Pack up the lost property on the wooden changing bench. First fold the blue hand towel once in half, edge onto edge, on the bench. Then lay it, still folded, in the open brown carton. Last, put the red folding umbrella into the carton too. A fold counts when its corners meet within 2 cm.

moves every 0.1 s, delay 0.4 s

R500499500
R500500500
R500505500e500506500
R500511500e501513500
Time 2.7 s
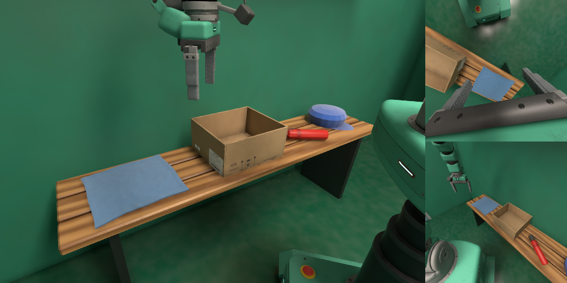C529 R496535377501600500475500403110e539427372

R500517500e501519500
R500521500e499522500
R500525500e498524500
R501522500e499523500
R501520500e500522500
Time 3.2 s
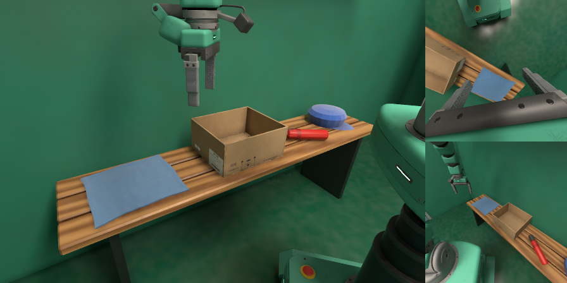C529 R496539377501600500475500403110e539430372

R501520500e500522500
R500521500e500522500
R500519500e500521500
R500519500e500521500
R501520499e500522500
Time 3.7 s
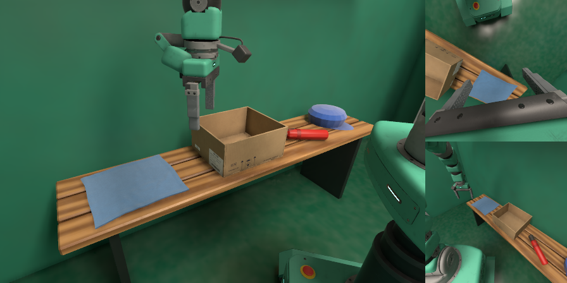C529 R496552377501600500475500403110e539443372

R501520499e500522500
R500521500e500522500
R500520500e500522500
R500518500e501520500
R501515500e502518500
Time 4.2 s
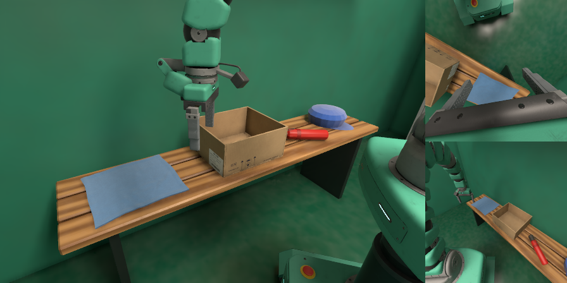C529 R496564377501600500475500403110e539455372

R500511500e502514500
R500504500e501507500
hold
hold
hold
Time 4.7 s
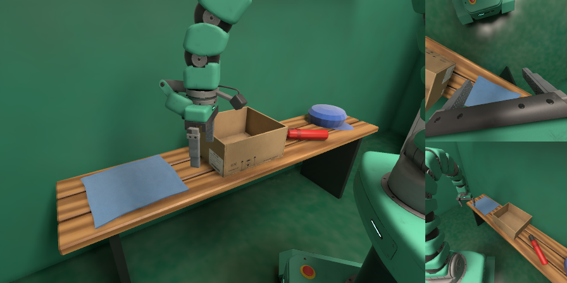C529 R496575377501600500475500403110e539466372

hold
R491501500500502501494
R480503500500505501483
R468505500500508501500
R461507500500510501488
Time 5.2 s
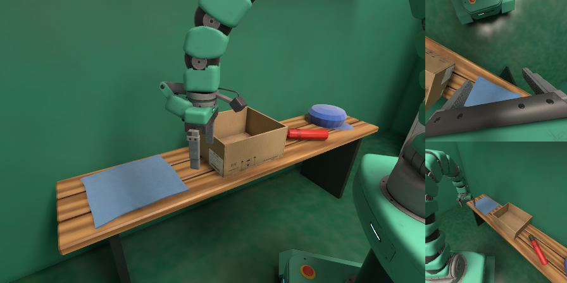C529 R496575377501600500475500403110e539467372

R455509500500511502500
R453509499500512503487
R451509499500513503500
R450509500500513503488
R450510500500512503500
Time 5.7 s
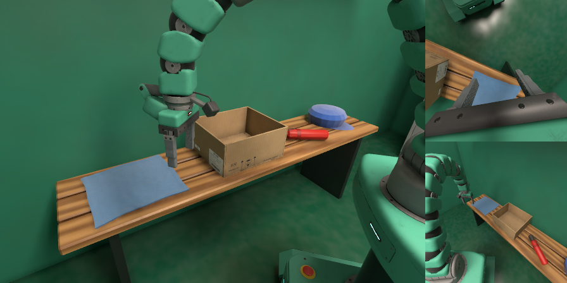C529 R480578378499600500462499407081e530472371

R451509500500512503487
R452509500500512503500
R453509501500512504491
R460509500500511503500
R465507500500509503496
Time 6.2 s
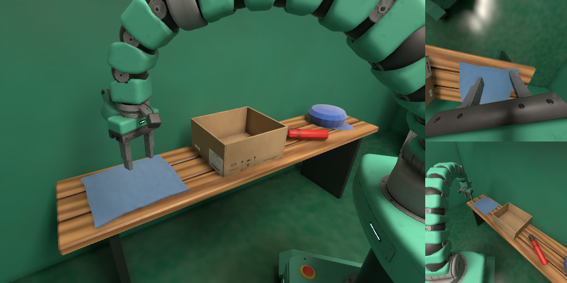C529 R451583378496600500440498420043e507490369

R472506500500507503500
R479504500500506502500
R488503500
R496501501
hold
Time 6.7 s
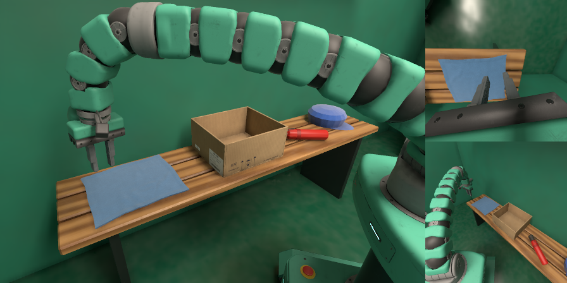C529 R430587379492600501427495432030e493509368

hold
hold
hold
hold
R501497500
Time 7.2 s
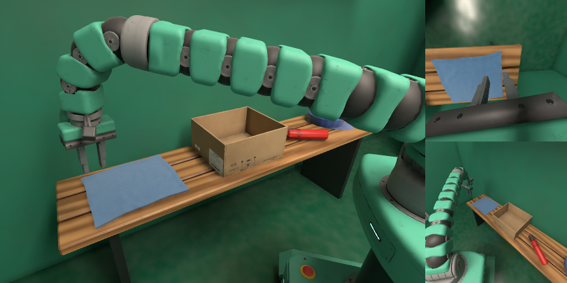C529 R426588379491600501425494434030e491514368

hold
hold
hold
R500499499
R499503498501497500500
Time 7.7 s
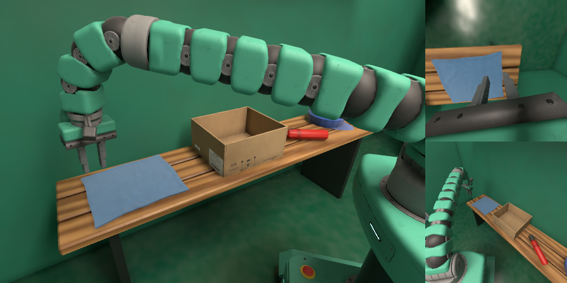C529 R427588379491600501425494434030e491514368

R499509497501493500500
R499515497501489501500
R498519496502485501500
R497521493502483501500
R497523492502483501500
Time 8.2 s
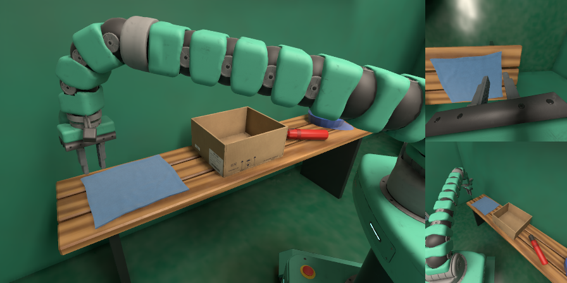C529 R426589379491600502427495431030e491514367

R498523494502483501500
R498523494502482501500
R496522494502482502500
R497522496502483502500
R498522496502487501500
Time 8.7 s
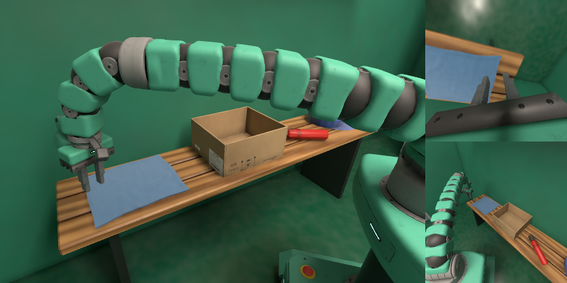C529 R425601376490599502450497414030e490520366

R498523496501491501500
R499527497501495501500
R500530498
R501526499
R500517500
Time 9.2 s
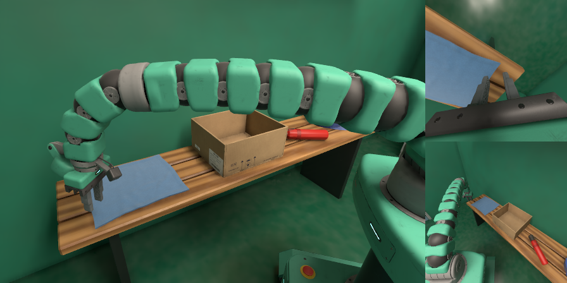C529 R423614373488599503477500403030e488528366

R500507500
R500501500
hold
hold
hold
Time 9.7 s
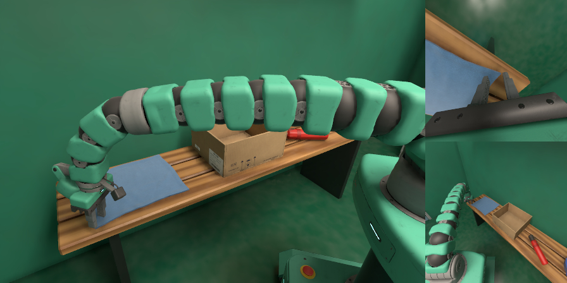C529 R423628372487599503480501402030e487539365

R500501500
R500503500
R501504500
R501504500
R501505500
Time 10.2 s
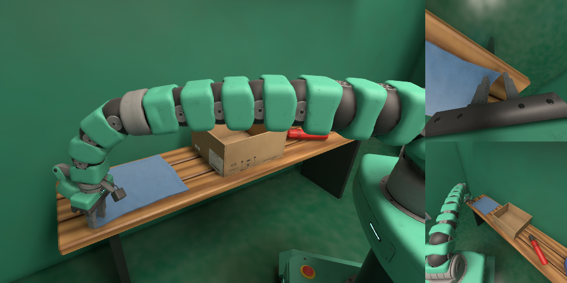C529 R422628373487599503480500402030e487539365

R500505500
R500504500
R501504499
R500498500
R500498500
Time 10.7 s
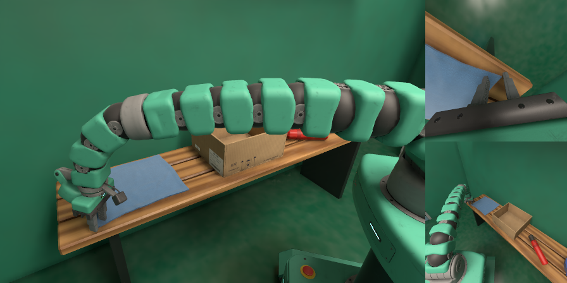C529 R423631373487599503480500402030e487541366

hold
hold
hold
hold
R501499500500500500491
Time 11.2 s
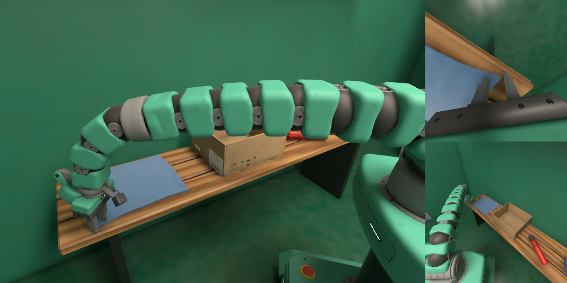C529 R422632373487599503480501402030e487543365

hold
R501500502499500500490
R501500503499500500490
R501500504500500500490
R501501503500500500493
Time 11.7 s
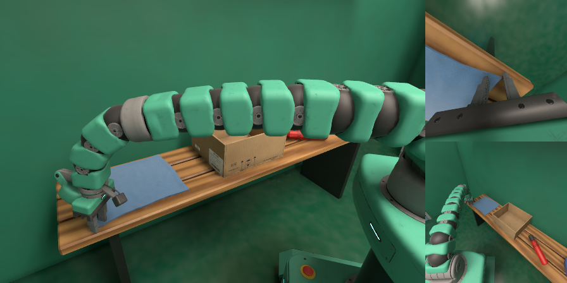C529 R423632373487599503480501402030e487542365

R501500504500500500495
R501500504
R501501504
R501501503
R501501502500500500490
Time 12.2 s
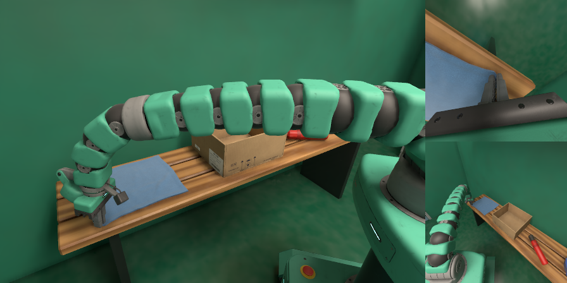C529 R423632374487599503480500402004e487542367

hold
hold
R501494503498502502500
R503488506496504504500
R504482509494506505500
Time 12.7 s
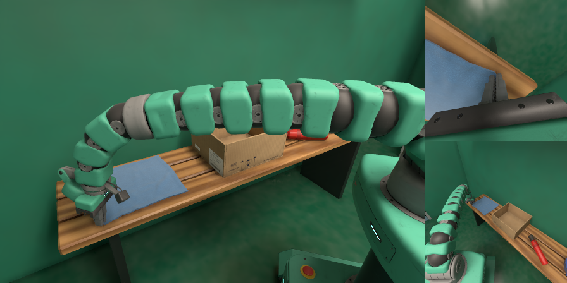C529 R423632375487599502480500402004e487542368

R503478510493507506500
R505480510492508506500
R506480509492508506500
R507482510491508506500
R508484511490508505500
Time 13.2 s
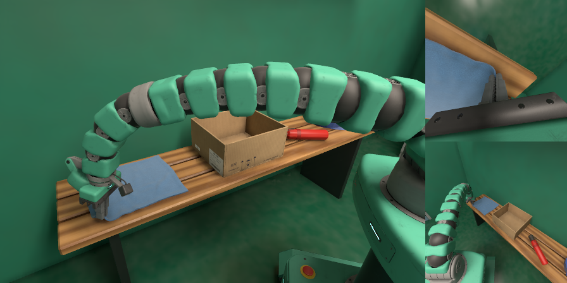C529 R424626379479598496473491404003e490532373

R507485511490509506500
R510489511490509505500
R510488510490508506500
R512491510490508505500
R516496511490510502500
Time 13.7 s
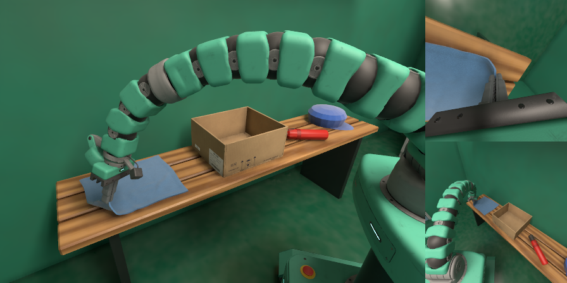C529 R427618384468593486462473412003e496522381

R520500512490511499500
R522503510490511499500
R522505508491510498500
R522510506494509496500
R521512506496509494500
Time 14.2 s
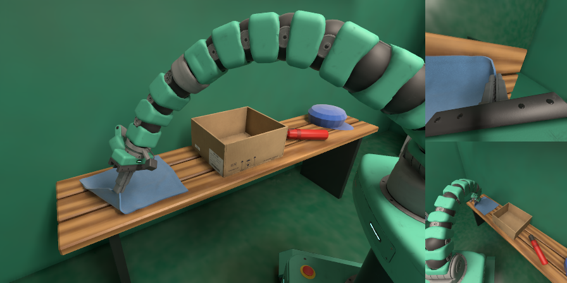C529 R436615390456586475448453429003e507516394

R520513505498508492500
R519514504499507491500
R516512503500506492500
R511508502500504494525
R506503501500502497500
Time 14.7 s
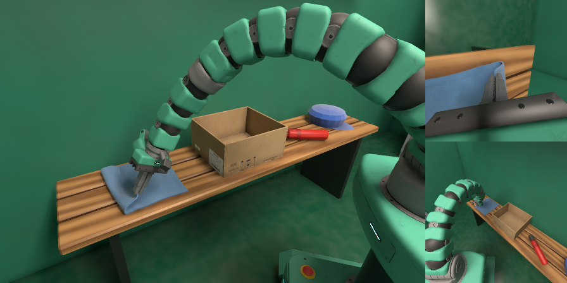C529 R447621393457587473433450445003e513517400

R502500500500501499500
hold
hold
hold
R500489502502500497500
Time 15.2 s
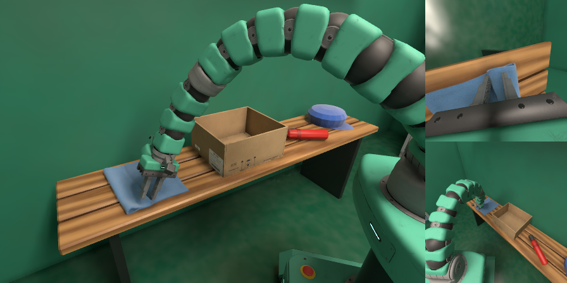C529 R452625394463590475426456449028e512518399

R499479504504500494500
R496472507507500490500
R492470511509500488500
R483473516511500488500
R477481518512500489500
R475488517511501492500e478517492
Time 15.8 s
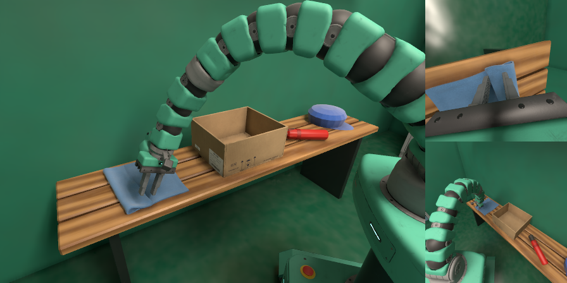C529 R452621395467592478424461449028e511514397

R477491516509501494500e478520493
R480496516508501494500e479526492
R484496513507500496500
R488498510505500497500
hold
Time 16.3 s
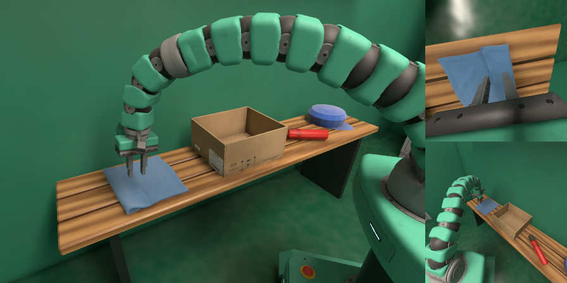C529 R443609403488599497418488444028e501513390

R498500502
hold
hold
R501507504500499500500
R501517508501497500500
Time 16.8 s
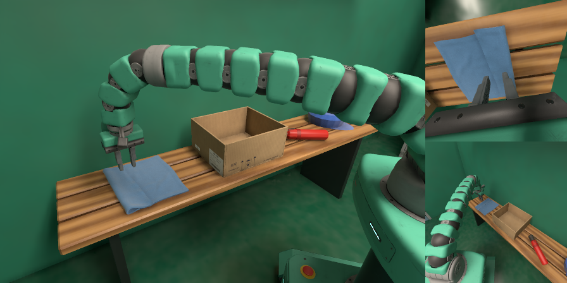C529 R435608409496600507417501444028e494525388

R501527513501496500500
R501532514500496501500
R501534512500496501500
R501530508
R501523504
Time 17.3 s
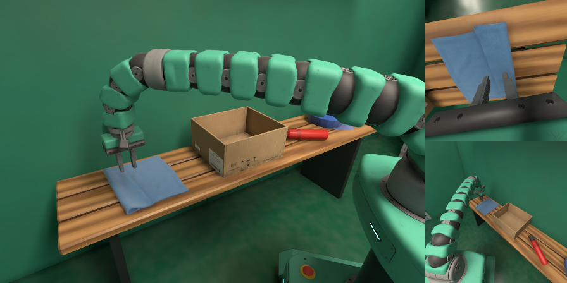C529 R435611411496600507418501442028e493528389

R502516502
R501507500
R500501500
hold
hold
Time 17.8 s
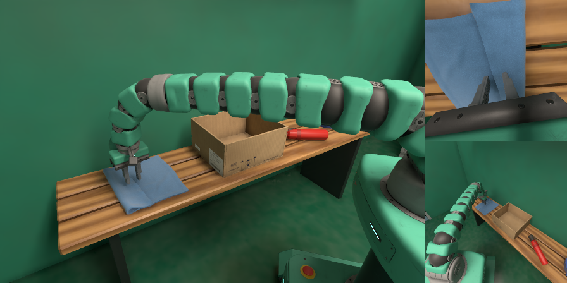C529 R435629416495600507421501438028e493543393

hold
R500501500
R500503500
R501504500
R500504500
R500498500
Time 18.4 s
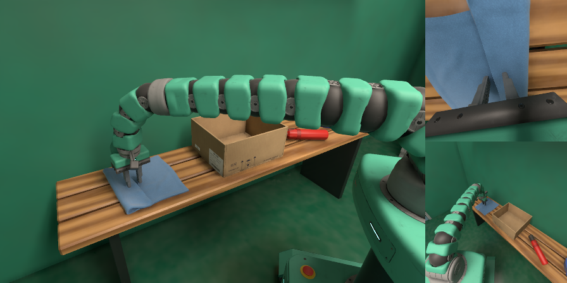C529 R435630417495600508421500438028e493543393

hold
hold
hold
hold
hold
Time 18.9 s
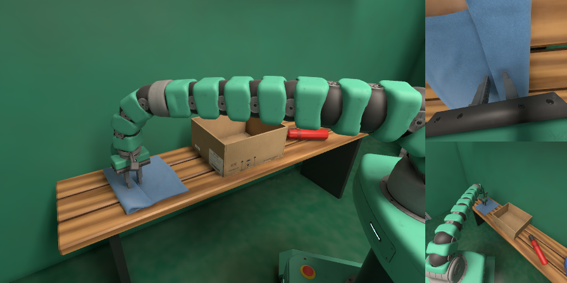C529 R435631417494600507421500438028e493544393

R501499500500500500472
hold
hold
R500499500
hold
hold
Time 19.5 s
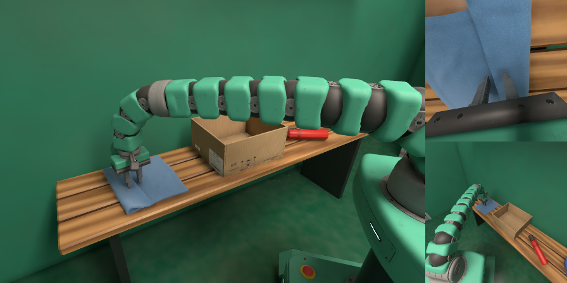C529 R435631417495600507421500438028e493544393

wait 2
R501497501
R504490503499500499500
R508483505498501499500
R515481510498502498500
R520485513497503497500
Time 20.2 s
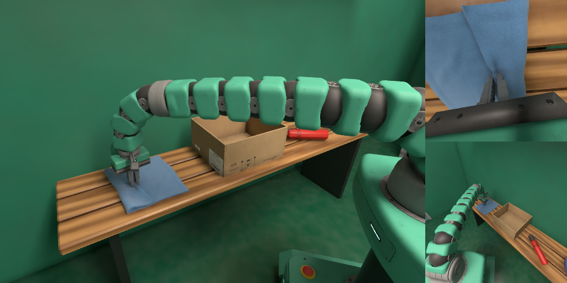C529 R435631417495600507421500438008e493544393

R524489518497503498500
R527495519497502498500
R529500520497502497500
R529503521498502498500
R527506520499501499500
